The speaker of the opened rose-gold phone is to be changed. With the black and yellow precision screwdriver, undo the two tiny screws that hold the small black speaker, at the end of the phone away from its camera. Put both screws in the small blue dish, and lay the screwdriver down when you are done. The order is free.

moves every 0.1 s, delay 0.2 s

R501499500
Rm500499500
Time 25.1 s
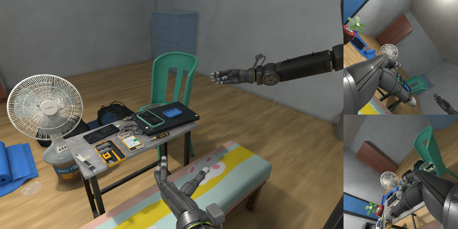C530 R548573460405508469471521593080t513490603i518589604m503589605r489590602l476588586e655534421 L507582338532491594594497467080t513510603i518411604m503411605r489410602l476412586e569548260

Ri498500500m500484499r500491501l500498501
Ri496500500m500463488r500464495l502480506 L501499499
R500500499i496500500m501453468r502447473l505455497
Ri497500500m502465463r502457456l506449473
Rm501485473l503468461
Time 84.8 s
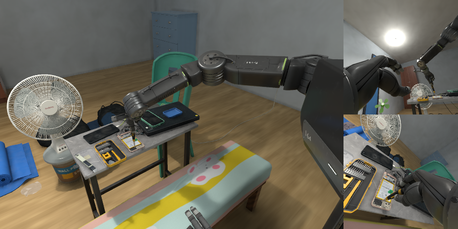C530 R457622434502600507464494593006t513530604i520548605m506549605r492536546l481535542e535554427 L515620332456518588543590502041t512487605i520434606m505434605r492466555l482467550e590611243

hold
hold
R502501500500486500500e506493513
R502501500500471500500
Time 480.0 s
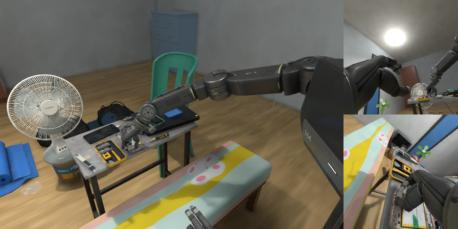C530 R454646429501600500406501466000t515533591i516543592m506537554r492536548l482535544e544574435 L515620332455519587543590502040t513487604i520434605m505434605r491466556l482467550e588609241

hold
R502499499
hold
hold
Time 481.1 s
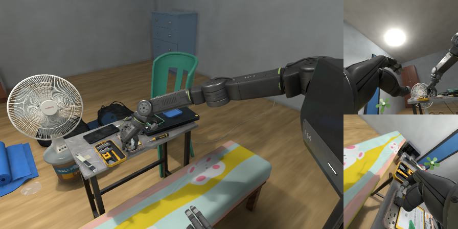C530 R454646428500600500415500448000t515533591i516543592m506537554r492536548l482535544e541577429 L515620332455519587543590502040t513487604i520434605m505434605r491466556l482467550e588609241

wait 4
R501497500
R501495500
R501494500
R502494499
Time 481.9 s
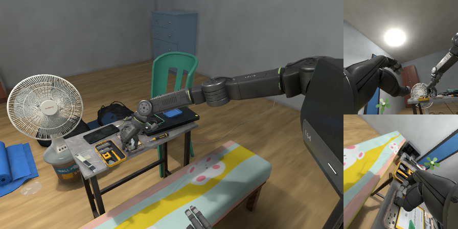C530 R454646428500600500415500448000t515533591i516543592m506537554r492536548l482535544e541576429 L515620332455519587543590502040t513487604i520434605m505434605r491466556l482467550e588609241

R502495499
hold
hold
hold
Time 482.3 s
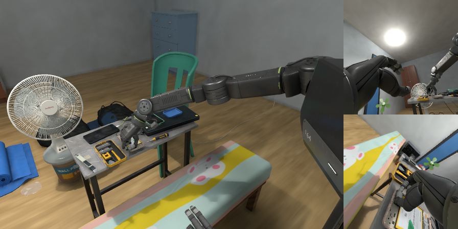C530 R454644428500600500415500448000t515533591i516543592m506537554r492536548l482535544e542576431 L515620332455519587543590502040t513487604i520434605m505434605r491466556l482467550e588609241

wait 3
Lt504498500i500497500m500499500
Lt525486499i501486499m500490501r500500504l500500501
Lt542467488i502468493m500472501r499494527l500500514
Lt540451473i502456482m499454492r495460545l494482534
Lt516444463i501462478m499455485r494423528l484446530
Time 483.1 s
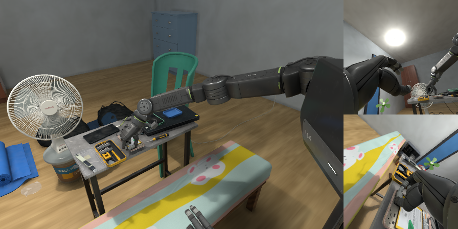C530 R454644428500600500415500448000t515533591i516543592m506537554r492536548l482535544e542575431 L515620332455519587543590502041t520484605i520429605m505432606r491467557l482467550e588609241

Lt491454468m499471485r495423501l483436509
Lt485472480i500491491l489450489
Lt491489492i501498498m499498498l497482490
Lt498502504i501506506m500520511r501505503l500495496
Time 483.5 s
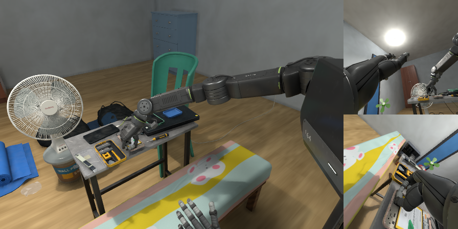C530 R454644428500600500415500448000t515533591i516543592m506537554r492536548l482535544e542575431 L515620332455519587543590502030t557424570i522383584m504380594r486398597l468421587e588609241

Lt495510511i502512512m500566509r503545515l503517510
Lt488516515i501522517m501585475r505580493l511553506
Lt482516512i501518512m501563453r505572459l515566479
Lt486511506m501524458r502539452l510546461
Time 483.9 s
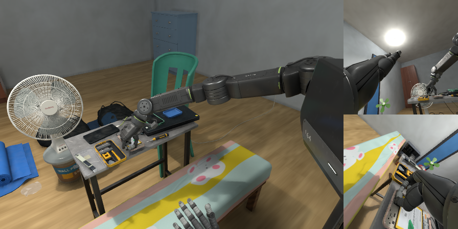C530 R454644428500600500415500448000t515533591i516543592m506537554r492536548l482535544e542575431 L515620332455519587543590502009t547417568i523386588m504404605r487398596l466404579e588609241

Lt491506502i500507503l506515465
Lt497502499m500500494l503500485
Lt499503501m500499495r500499495l501499495
R501498500 L501500500t500502500r500499496
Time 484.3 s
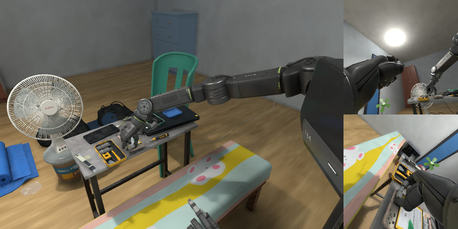C530 R454644428500600500415500448000t515533591i516543592m506537554r492536548l482535544e542575431 L515620332455519587543590502000t529432579i524405600m505467559r492470555l480469551e588609241

L501502500r500500498
Re500500503 L501505500r500500499e499506500
Re501502508 L501509500t499500500e499511500
R502498500e503504511 L501513500e499515500
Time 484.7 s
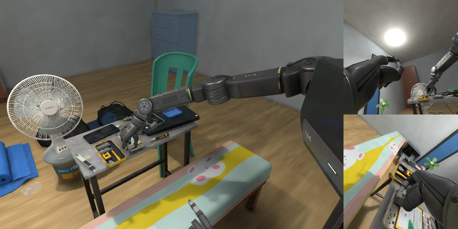C530 R454644428500600500415500448000t515533591i516543592m506537554r492536548l482535544e542575431 L515621332455519587543590502000t528434579i524407602m505466554r492469550l481468546e588609242

Re503506512 L501516500e500518501
Re503508512 L501519500e500521501
Re503509511 L500522500e499523501
Re503510510 L500524499e499524500
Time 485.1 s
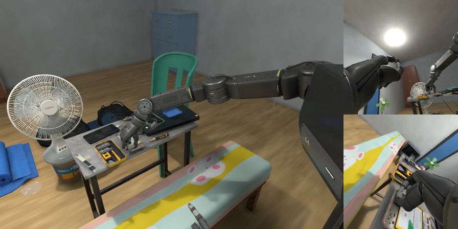C530 R454644428500600500415500448000t515533591i516543592m506537554r492536548l482535544e543576435 L515625332455519587543590502000t527434579i524407602m505466554r492469550l481468546e588613242

Re502510509 L500525499e499524501
Re502510508 L501526500e499525501
Re502511507 L501527500e498525501
Re501512507 L501527500e499526501
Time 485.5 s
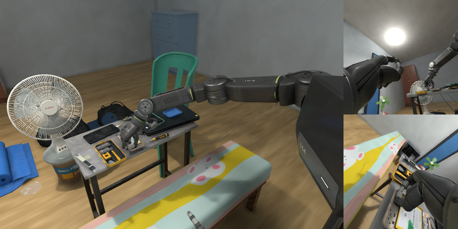C530 R454644428500600500415500448000t515533591i516543592m506537554r492536548l482535544e544579439 L515633332455519587543590502000t527434579i524407602m505466554r492469550l481468546e588621242

Re502513506 L501526500e499526500
Re501512505 L501524500e500526500
Re501512504 L501522500e499525500
Re500512504 L500519499e500524499
